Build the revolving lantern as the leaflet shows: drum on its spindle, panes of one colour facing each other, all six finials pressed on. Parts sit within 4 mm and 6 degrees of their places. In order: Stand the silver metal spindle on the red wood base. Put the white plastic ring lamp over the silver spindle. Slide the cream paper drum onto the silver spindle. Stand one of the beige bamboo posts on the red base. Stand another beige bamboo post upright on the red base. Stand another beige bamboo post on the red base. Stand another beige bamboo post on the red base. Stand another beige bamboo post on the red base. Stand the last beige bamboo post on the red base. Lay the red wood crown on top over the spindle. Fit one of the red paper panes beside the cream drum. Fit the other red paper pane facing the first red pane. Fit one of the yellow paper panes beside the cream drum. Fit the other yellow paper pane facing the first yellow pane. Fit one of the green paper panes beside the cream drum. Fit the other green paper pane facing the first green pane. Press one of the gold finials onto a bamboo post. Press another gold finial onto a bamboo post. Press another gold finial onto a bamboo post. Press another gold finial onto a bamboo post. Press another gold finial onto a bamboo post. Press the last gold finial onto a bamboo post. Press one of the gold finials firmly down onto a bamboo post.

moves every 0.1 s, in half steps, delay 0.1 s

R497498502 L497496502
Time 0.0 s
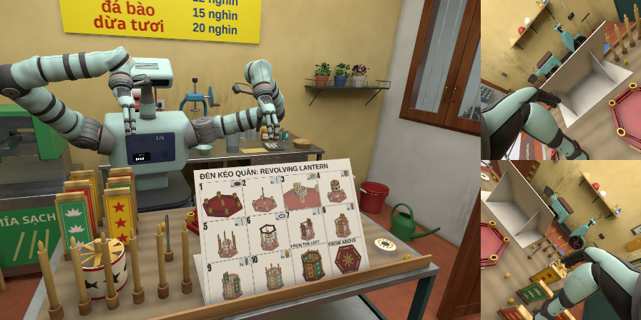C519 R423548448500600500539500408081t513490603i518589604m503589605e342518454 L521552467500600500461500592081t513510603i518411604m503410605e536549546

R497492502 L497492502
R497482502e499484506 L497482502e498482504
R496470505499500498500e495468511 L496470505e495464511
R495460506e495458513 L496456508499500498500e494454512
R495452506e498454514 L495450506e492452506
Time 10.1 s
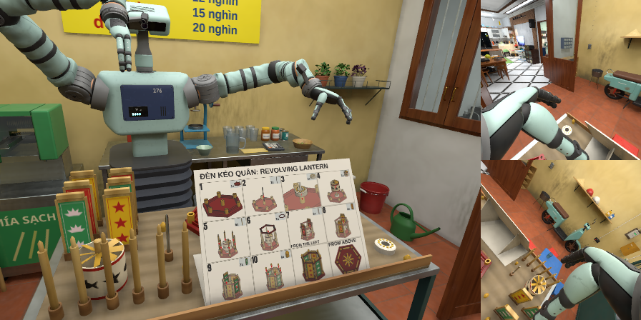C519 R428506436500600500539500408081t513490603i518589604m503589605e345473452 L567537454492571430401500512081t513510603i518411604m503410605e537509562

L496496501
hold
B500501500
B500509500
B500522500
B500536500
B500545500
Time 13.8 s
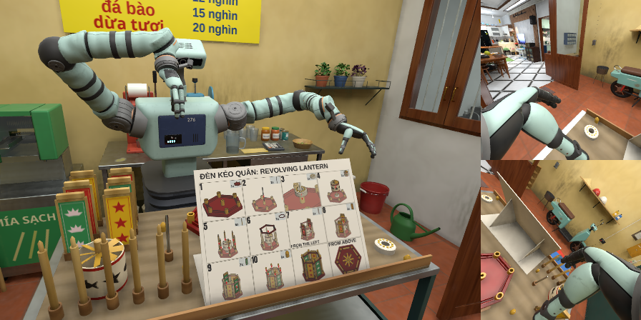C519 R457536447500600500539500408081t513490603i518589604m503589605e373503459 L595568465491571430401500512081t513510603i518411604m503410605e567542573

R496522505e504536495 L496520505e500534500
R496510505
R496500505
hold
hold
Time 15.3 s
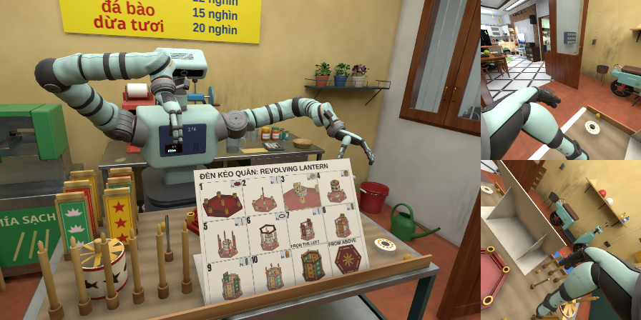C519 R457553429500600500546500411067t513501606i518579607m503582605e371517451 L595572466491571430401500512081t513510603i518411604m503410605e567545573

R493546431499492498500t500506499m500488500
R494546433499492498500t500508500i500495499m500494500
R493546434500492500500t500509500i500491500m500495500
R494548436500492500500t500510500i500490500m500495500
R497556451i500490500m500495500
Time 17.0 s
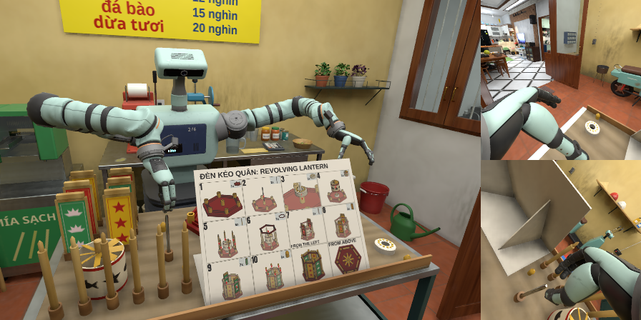C519 R457585406500600500554500416028t513519605i518559605m504560605e371535441 L594572466491571430401500512081t513510603i518411604m503410605e567545573

R495496503
hold
hold
hold
R498506501
R498516501t500501500m500499500
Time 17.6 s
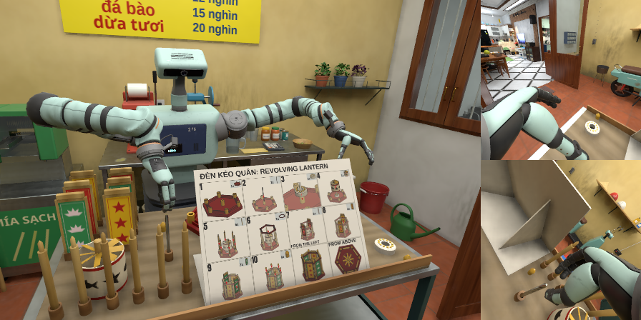C519 R457585406500600500554500416028t513519605i518559605m504560605e371536441 L594572466491571430401500512081t513510603i518411604m503410605e567545573

R498526501
R497534502i500499501m500498500
R497538502t500505499i500499500
R495536503t500501500
R496530505i500499500
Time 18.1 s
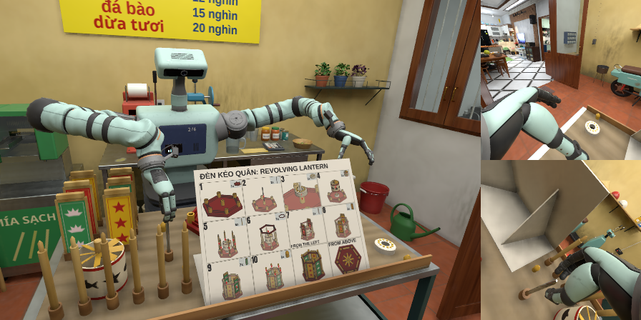C519 R457594406500600500554500416024t513521604i518559605m504558605e371540440 L594572466491571430401500512081t513510603i518411604m503410605e567545573

R498520504
R500508503
hold
hold
hold
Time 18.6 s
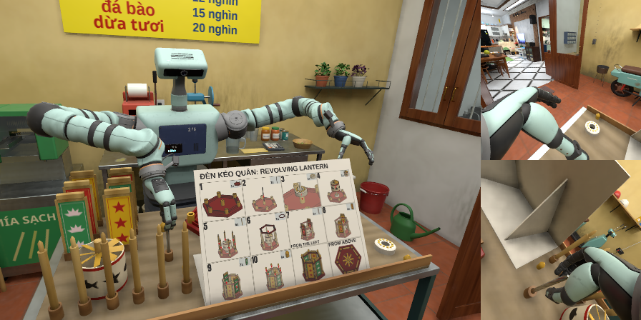C519 R457598406500600500554500416024t513521605i517558605m504558605e371541439 L594572466491571430401500512081t513510603i518411604m503410605e567545573

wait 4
Rt500505500i500494500m500495500
hold
Rt500505500i500494500m500495500
Rt500505500i500494500m500495500
Rt500505500i500494500m500495500
Rt500505500i500494500m500495500
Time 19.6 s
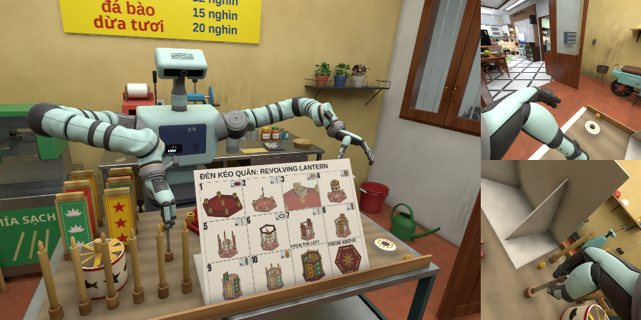C519 R457598406500600500554500416008t513529605i517548606m504550605e371541439 L594572466491571430401500512081t513510603i518411604m503410605e567545573

Rt500505500i500493500m500495500
Rt500505500i500494500m500495500
Rt500506500m500495500
Rt500506498i500495498m500498499
Rt501515494i499491496m500496497
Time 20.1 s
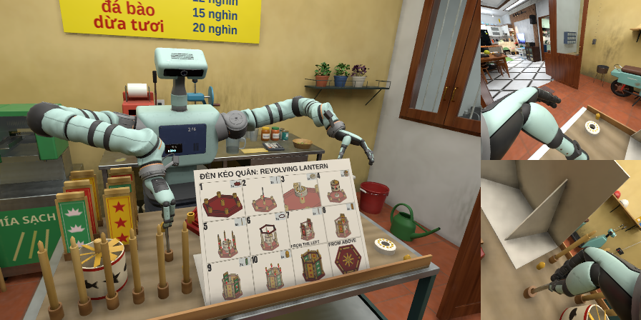C519 R457598406500600500554500416000t513532606i518543606m503546606e371541439 L594572466491571430401500512081t513510603i518411604m503410605e567545573

R497498500t502523489i499486494m500493495
Rt502522489i498487493m501491495
Ri499486493m501489494
Rm501488494
Rt502513494i499494497m501489495
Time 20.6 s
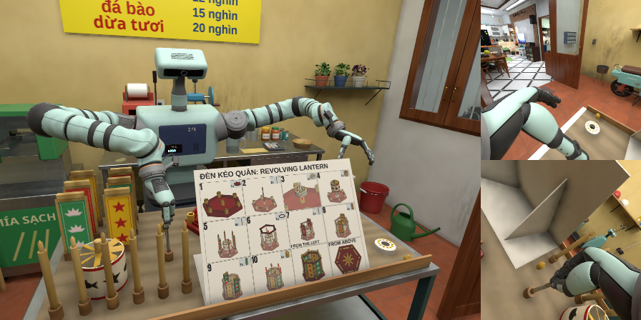C519 R457598406500600500554500416000t512537603i518537603m502547606e371541439 L594572466491571430401500512081t513510603i518411604m503410605e567545573

Rt502513494i499494497m501492497
Rt501507497i499497499m502495498
Rt502510496i499495498m501494497
Rt501509497i499498499m501494497
Rt501498501i501510503m501492492
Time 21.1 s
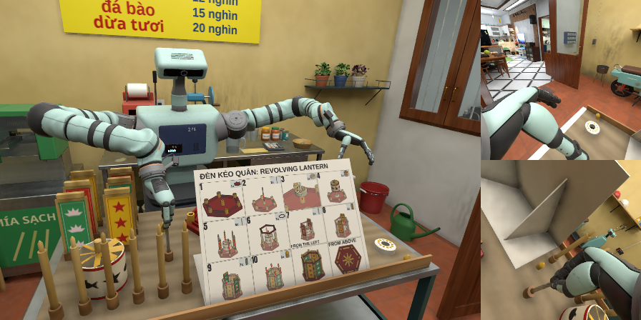C519 R457598406500600500554500416000t512535604i517539604m503548606e371541439 L594572466491571430401500512081t513510603i518411604m503410605e567545573

Rt500479503i500527504m501487479
Rt499467502i498541502m502488466
Rt498466500i496538498m501493464
Rt501473498m501500478
Rt501482497i497517496
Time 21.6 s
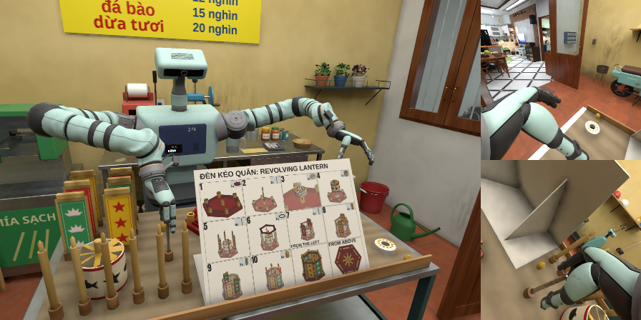C519 R457598406500600500554500416045t512500606i514579607m505536566e371541439 L594572466491571430401500512081t513510603i518411604m503410605e567545573

Rm500501496
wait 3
Rt500499500
hold
hold
R497490500t500501500i500499500
